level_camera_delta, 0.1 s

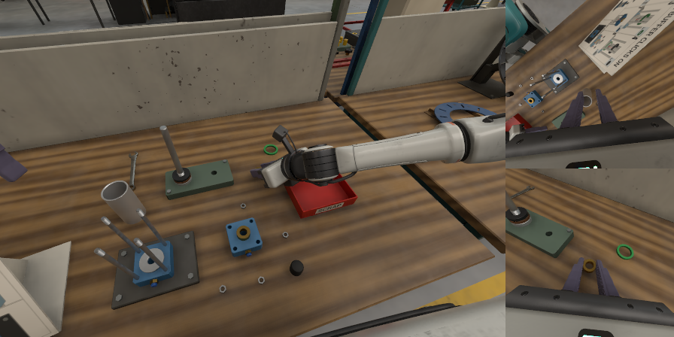R 21 474 421, -42 71 56, 80 0 60, 30. L -360 219 199, 0 100 0, -98 0 18, 30. Base. Camera 494, 0 74 67, 100 0 0

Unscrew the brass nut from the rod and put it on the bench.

R500500500500500500514 L500500500 B500500500
